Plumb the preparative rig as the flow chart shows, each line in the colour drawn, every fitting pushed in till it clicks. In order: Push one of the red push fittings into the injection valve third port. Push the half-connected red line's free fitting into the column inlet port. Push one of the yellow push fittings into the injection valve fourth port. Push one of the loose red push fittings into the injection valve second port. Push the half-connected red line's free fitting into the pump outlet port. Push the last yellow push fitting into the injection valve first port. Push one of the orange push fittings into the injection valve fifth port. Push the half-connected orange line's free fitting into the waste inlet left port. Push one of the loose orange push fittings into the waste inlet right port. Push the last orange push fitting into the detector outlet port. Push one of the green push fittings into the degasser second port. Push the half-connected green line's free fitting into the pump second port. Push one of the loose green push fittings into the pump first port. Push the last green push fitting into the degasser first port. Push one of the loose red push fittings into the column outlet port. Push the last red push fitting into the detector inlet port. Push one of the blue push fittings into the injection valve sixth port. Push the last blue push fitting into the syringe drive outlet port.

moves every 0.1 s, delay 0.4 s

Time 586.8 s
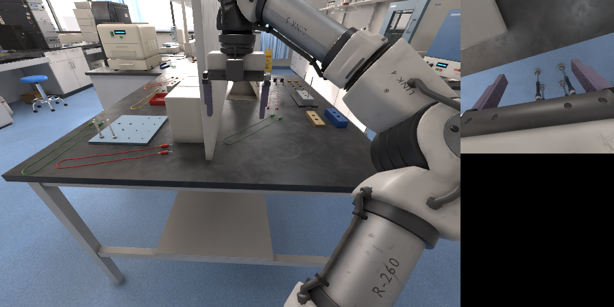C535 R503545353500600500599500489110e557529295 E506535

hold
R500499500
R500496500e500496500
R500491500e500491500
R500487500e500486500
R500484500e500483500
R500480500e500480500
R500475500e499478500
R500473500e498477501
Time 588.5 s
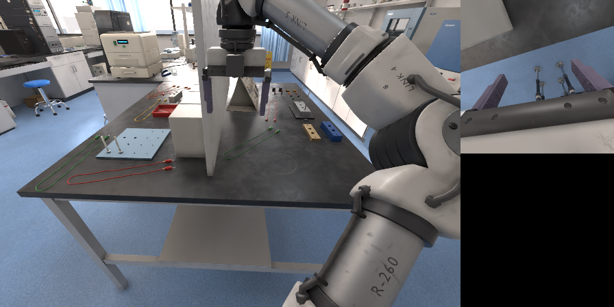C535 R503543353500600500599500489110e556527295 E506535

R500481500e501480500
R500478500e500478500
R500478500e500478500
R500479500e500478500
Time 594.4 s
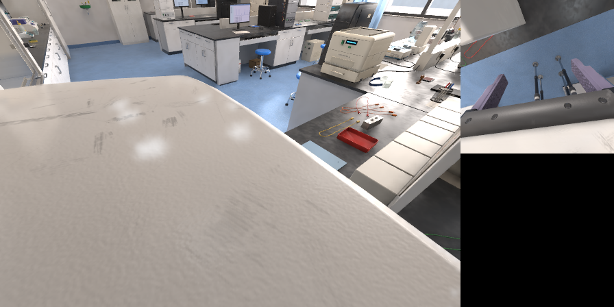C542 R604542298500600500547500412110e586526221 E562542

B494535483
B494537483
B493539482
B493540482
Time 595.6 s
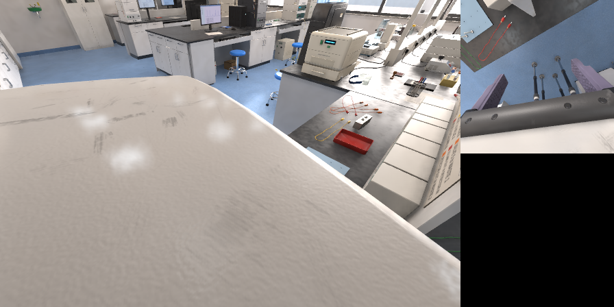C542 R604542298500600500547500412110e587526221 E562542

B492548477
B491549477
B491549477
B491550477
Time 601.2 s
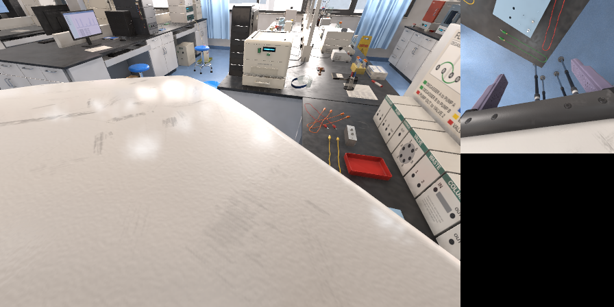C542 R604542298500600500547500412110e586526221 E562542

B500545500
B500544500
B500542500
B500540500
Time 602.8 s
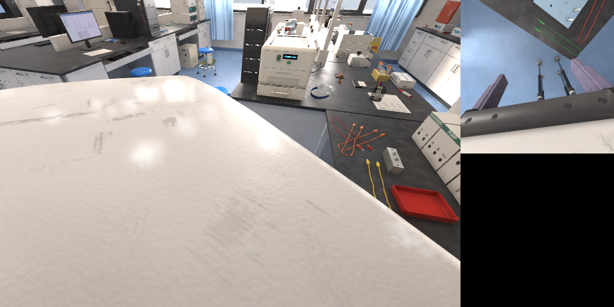C542 R604542298500600500547500412110e587526221 E562542

B503509495
B504512493
B505515492
B507517491
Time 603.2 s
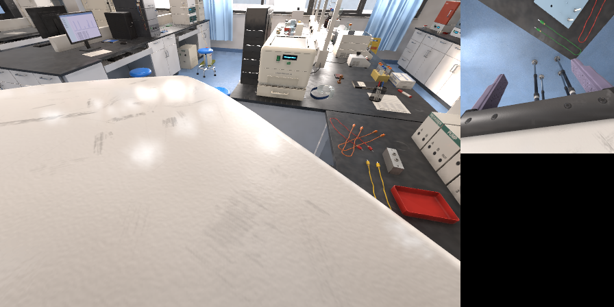C542 R604542298500600500547500412110e586526221 E562542

B508519490
B509520488
B509523487
B510525485
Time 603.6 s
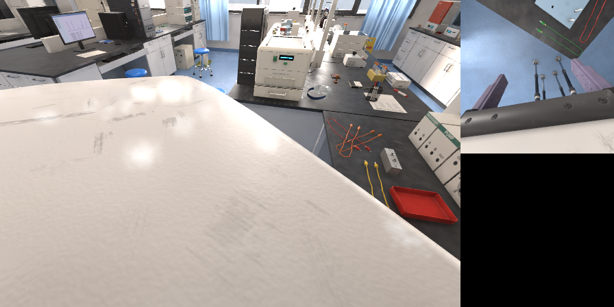C542 R604542298500600500547500412110e586526221 E562542

B511527484
B512529483
B513531483
B513533481
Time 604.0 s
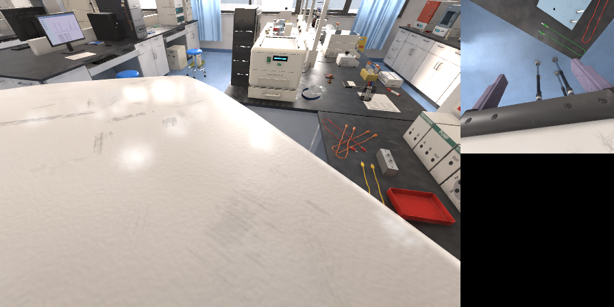C542 R604542298500600500547500412110e586526221 E562542

B514535480
B515537479
B516538478
B517540477
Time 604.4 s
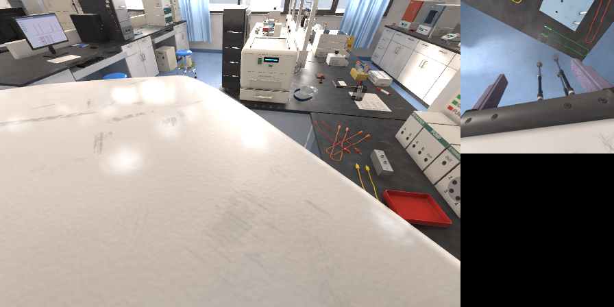C542 R604542298500600500547500412110e586526221 E562542

B517541476
B518542476
B518543475
B519545475
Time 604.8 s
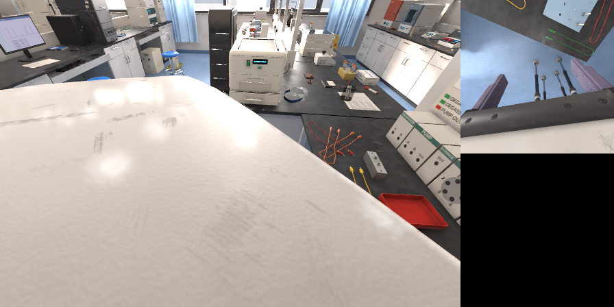C542 R604542298500600500547500412110e586526221 E562542

B519546474
B519547473
B520547473
B520547473
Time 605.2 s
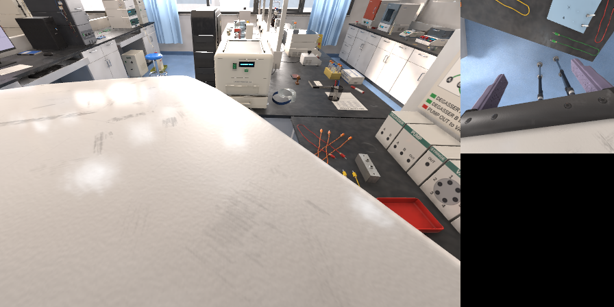C542 R604542298500600500547500412110e586526221 E562542

B520548472
B520548472
B521549472
B521549472
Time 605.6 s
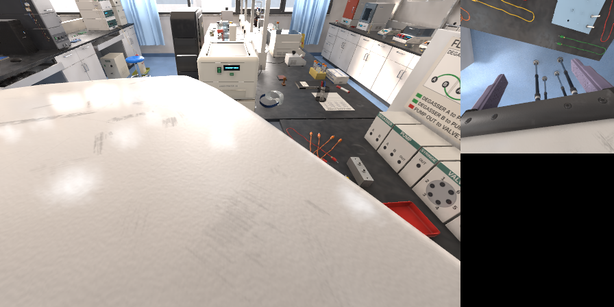C542 R604542298500600500547500412110e587526221 E562542

B521549472
B520548472
B520548472
B520548472
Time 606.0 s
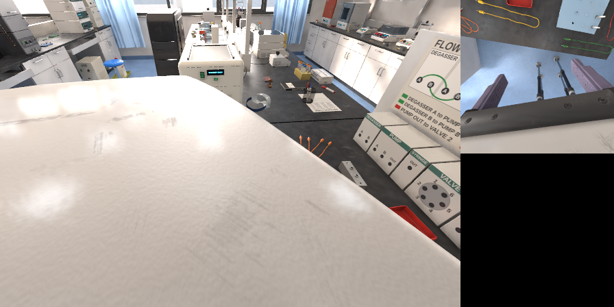C542 R604542298500600500547500412110e586526221 E562542

B520548473
B520547474
B519546474
B519545474
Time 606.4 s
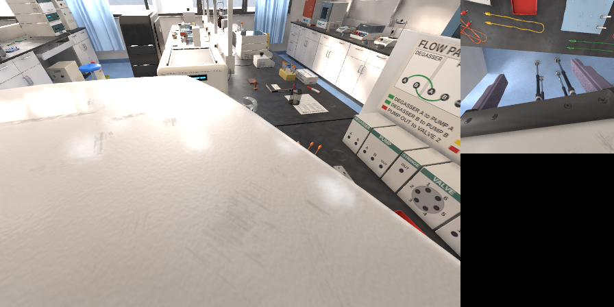C542 R604542298500600500547500412110e587526221 E562542

B518544474
B518542475
B517541476
B517540477
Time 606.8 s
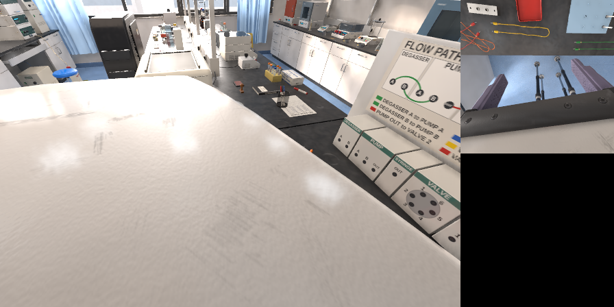C542 R604542298500600500547500412110e586526221 E562542

B516539478
B516537479
B515536480
B514534481
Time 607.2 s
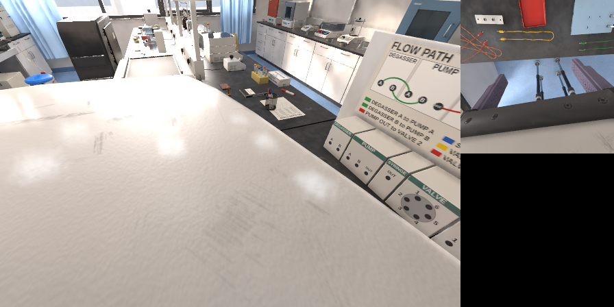C542 R604542298500600500547500412110e586526221 E562542

B513532482
B512530483
B511528484
B510526485
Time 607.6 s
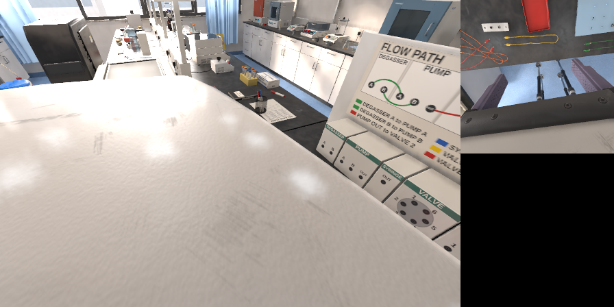C542 R604542298500600500547500412110e586526221 E562542

B510523486
B509521487
B508519489
B507517491
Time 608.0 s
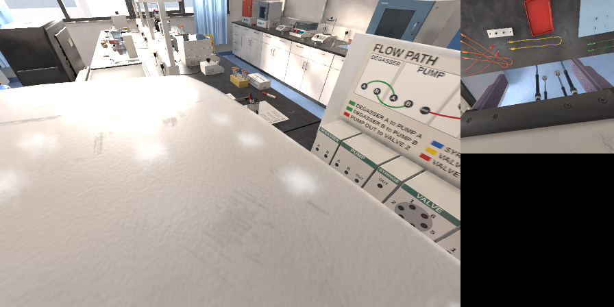C542 R604542298500600500547500412110e586526221 E562542

B506515492
B505512493
B504510494
B503507496
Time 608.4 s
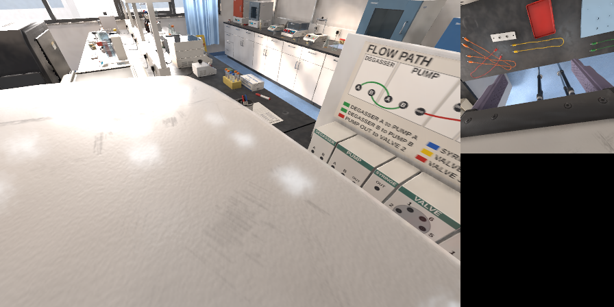C542 R604542298500600500547500412110e586526221 E562542

B501505497
hold
hold
hold
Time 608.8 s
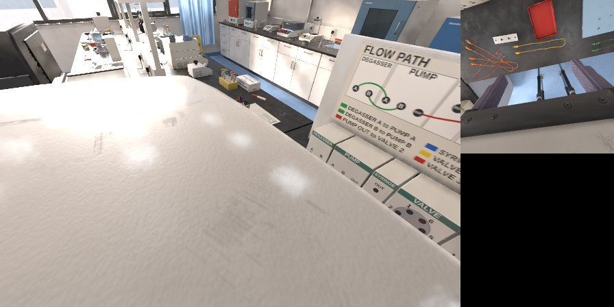C542 R604542298500600500547500412110e586526221 E562542

hold
hold
hold
hold
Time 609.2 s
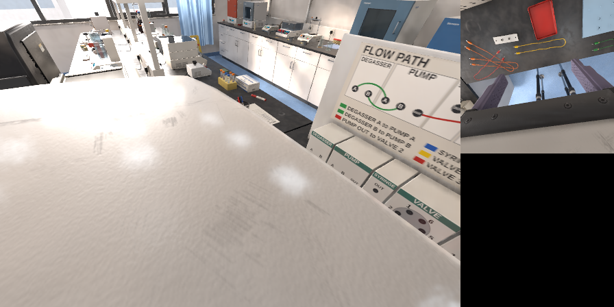C542 R604542298500600500547500412110e586526221 E562542

E495500
E477500
E446499
E411499
E380498
E359498
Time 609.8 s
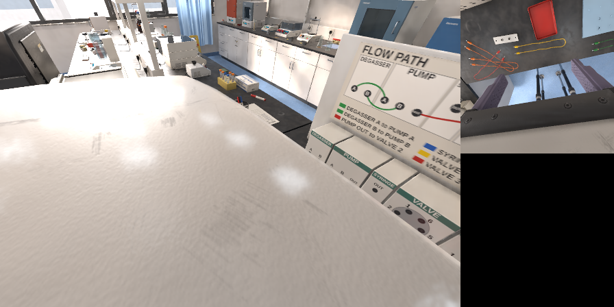C542 R603542301500600500549500413110e587526222 E561542

E352498
E357498
E377498
E407498
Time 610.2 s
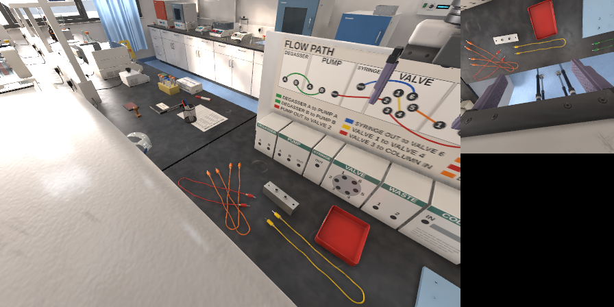C542 R565542336500600500581500441110e582527259 E537542

E444499
hold
hold
hold
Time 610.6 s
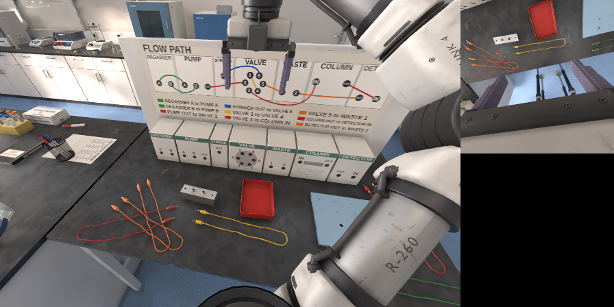C541 R501542354500600500600500491110e556527297 E505541

hold
hold
hold
hold
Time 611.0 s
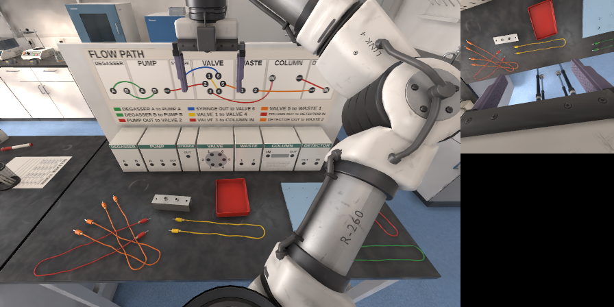C541 R489542354500600500600500501110e549527302 E500541

R499500500
R496500500500499502500
R493499500501497503500
R489499500501496505500
R486498499502495507500
R482498499502494509500e502511509
R479496498502493510500e501514511
R475495498502491512500e500515512
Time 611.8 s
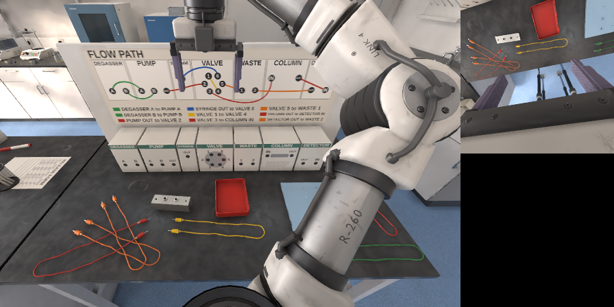C541 R487542354497600501600503503110e549528303 E500541

R473492496503490514500e501516512
R471489494503490517500e501519513
R470487492503489518500e500521515
R470484491503488520500e499524516
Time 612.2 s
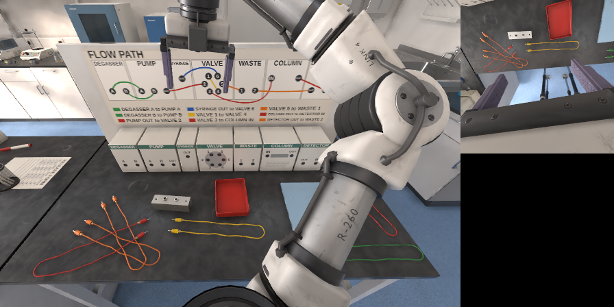C541 R479541353484599503598516512110e549533307 E500541

R470480488503488522500e498526517
R472476486503488524500e498529517
R475471484502487526500e496530518
R479467483502487527500e494533518
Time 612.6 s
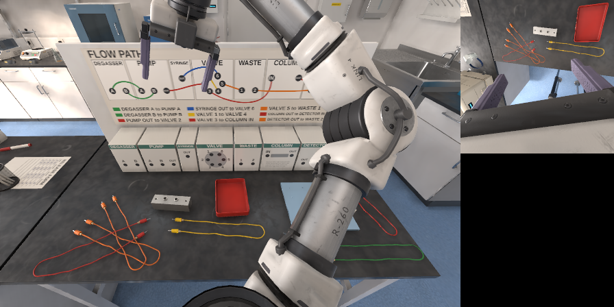C541 R467536351461592503589537528110e549541313 E500541

R484464482502488529500e492536518
R490460482501488531500e490539518
R499456483500488533500e487541518
R508455484499489534500e486544516
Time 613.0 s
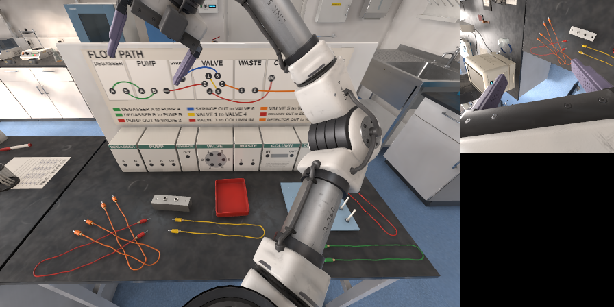C541 R456526345432573496565563544110e548553320 E500541

R518455487498490535500e483546515
R529456491497491537500
R539459495495492538500e480550510
R548464499491491539500e473553509
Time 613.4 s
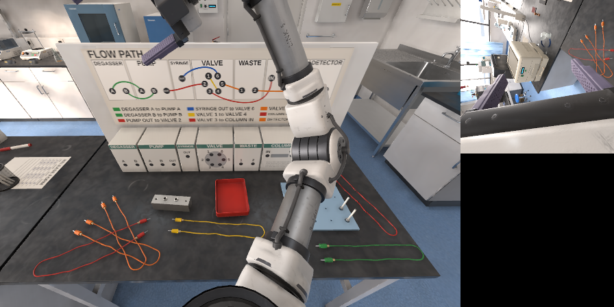C541 R454509337409538483524582552110e543569327 E500541

R555469503486486539500e467554507
R560476506479479538500e458554505
R563485509474471536500e449554502
R560494511472464532500e443548499
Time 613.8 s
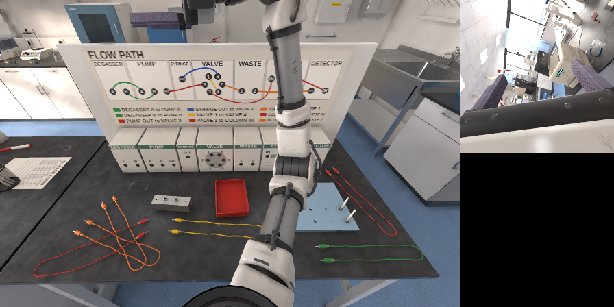C541 R467491334405487471474584548110e535589331 E500541

R553502510476460527500e441539496
R543507503483460521500e441529495
R532509500489460516500e441519494
R519506503489457511500e441512493
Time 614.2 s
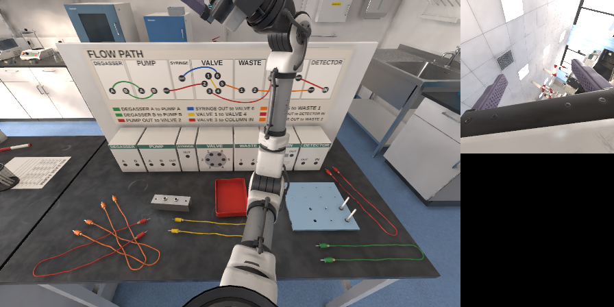C541 R491483337438433460425566506110e516609332 E500541

R504499511487452504500e445506492
R491492517486450499500e452501492
R484487519487450497500e458498492
R481486520488450498500e461498491
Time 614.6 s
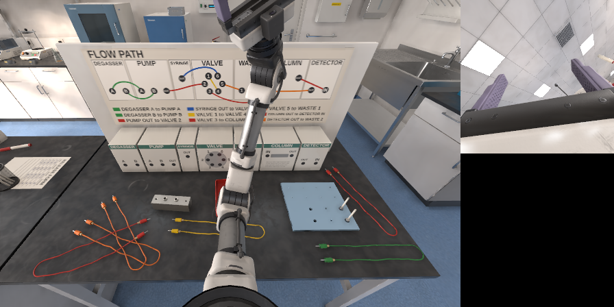C541 R508486339483411457423539449110e493619329 E500541

R478487520488450499500e461496490
R473488519488450502500e456495486
R471491517488453506500e450494480
R471494513487459509500e446492475
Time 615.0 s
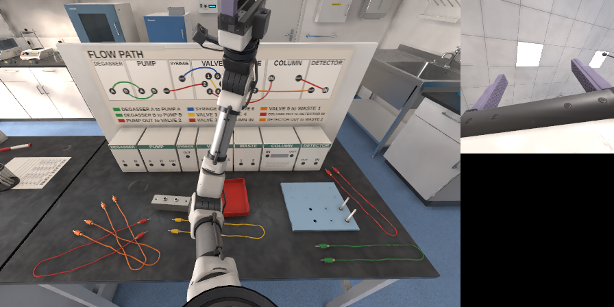C541 R504483346508404472477525406110e476619326 E500541

R473499510487465511500e446491470
R475504508486469513500
R477508508486471515500
R478511507486473515500e453488460
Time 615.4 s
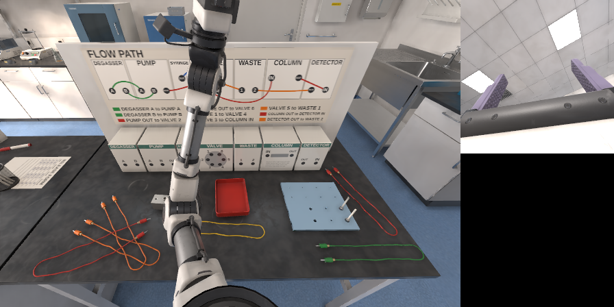C541 R493478354522403500542510410110e457616318 E500541

R480513505487477515500e457487458
R485514502487481515500e460483457
R488516501486485515500e462479454
R492519501485488515500e465476453
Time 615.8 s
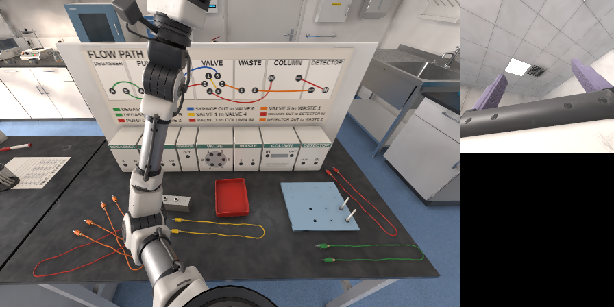C541 R485480357532409527572505431110e441614308 E500541

R500527505483491515500e469474452
R509540513481493515500e474471453
R516555520478495515500e478469453
R515569525475496514500e481467452
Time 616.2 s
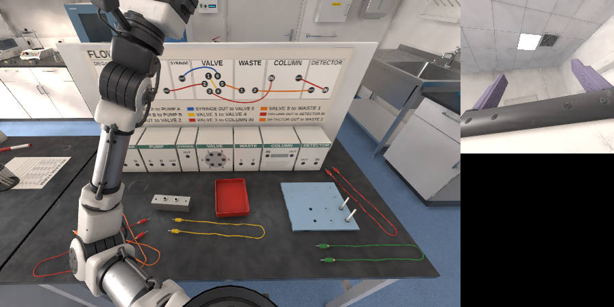C541 R477487358539427556588513454110e422605286 E500541

R509579524473497513500e485466452
R501584520473496511500e489466453
R492586514473495509500e493468455
R485587507473494507500e496469456
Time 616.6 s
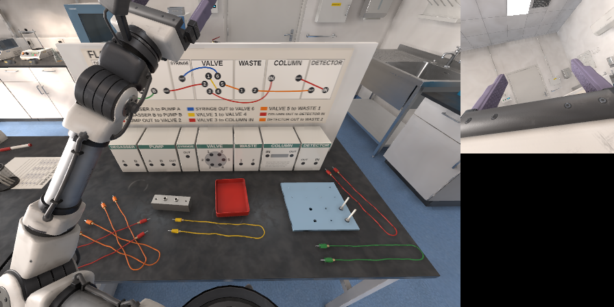C541 R481505364546454576589519458110e413594267 E500541

R478585500473493505500e499471457
R475582494474493504500e502471461
R472577488476492503500e504475464
R471571483478492502500e506477467
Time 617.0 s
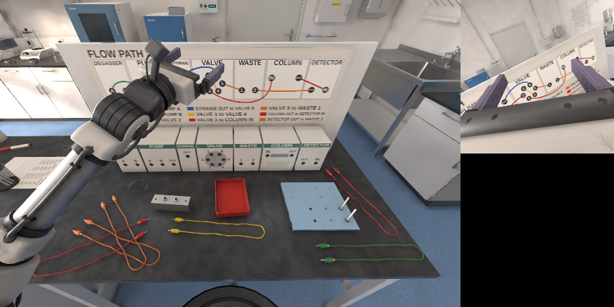C541 R480539371544492589589515457110e410582249 E500541

R470565479479492502500e506482469
R470559477481493502500e507485473
R472552476484493503500e507489476
R474545475486494503500e507493477
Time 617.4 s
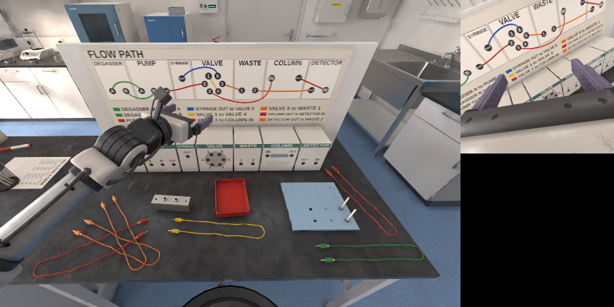C541 R469572368534526591593505464110e411573233 E500541

R477539476488495503500
R480533478489496503500
R484528480491497503500
R487522483493497502500
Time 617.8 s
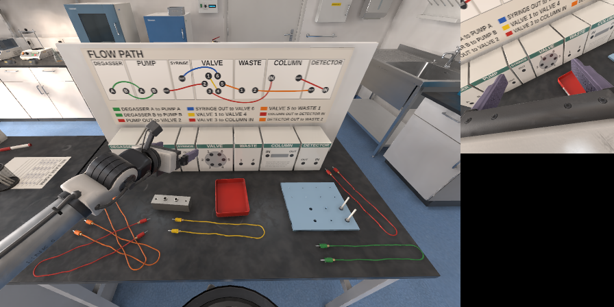C541 R458596358524548584596500473110e414569222 E500541

R490517486494498501500
R493511491496499501500
R496507495
hold
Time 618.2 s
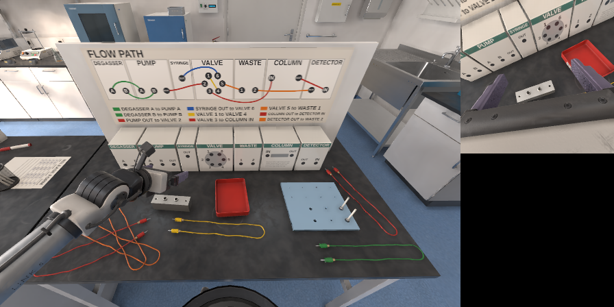C541 R450608349518560578598500478110e416569216 E500541

R500501499499500500500
hold
hold
hold
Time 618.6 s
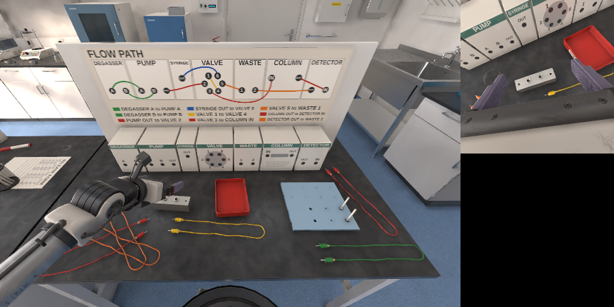C541 R447613346516564575598500480110e417569214 E500541

Re498515499
Re497531499
Re497539501
Re499539504
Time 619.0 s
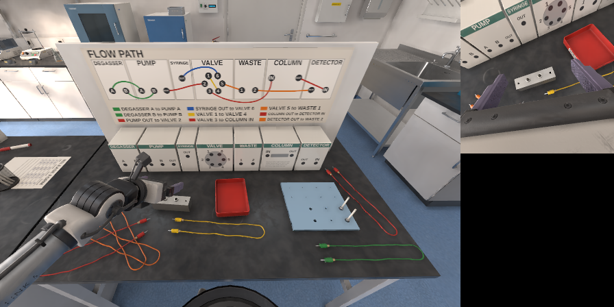C541 R447613346516564575598500480110e417569214 E500541

Re500539504
Re501539504
Re503540507
R498502499499501500460e504535506
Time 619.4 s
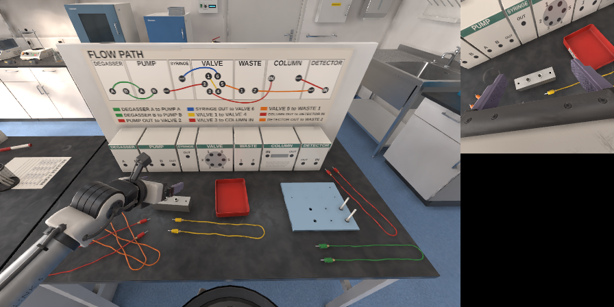C541 R447613346516564575598500479110e416582215 E500541

R492508495498505501460
R484515489496508501460e506514493
R476521484494512502500e508522493
R473526481493515503500e511536500
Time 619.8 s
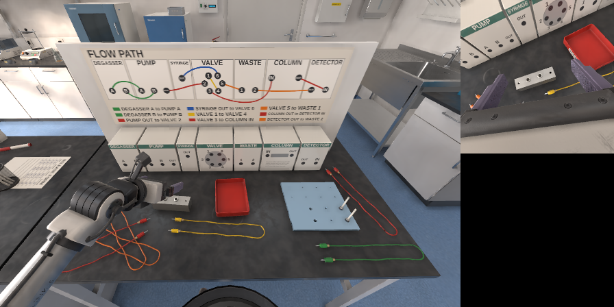C541 R447613346516564575598500479110e417598217 E500541

R471530480492517503460e512541506
R471531480492517503460e509529507
R471532480492517504460
R471533480493517505460
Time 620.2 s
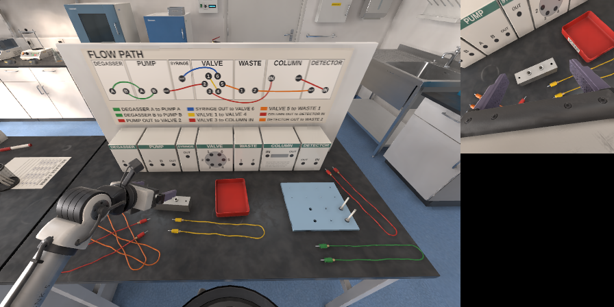C541 R440619341524569568594500466091e421608215 E500541

R472534481493517506460
R475535483493516506500
R478534486494515506500e495495506
R482531488495514505464e496496506
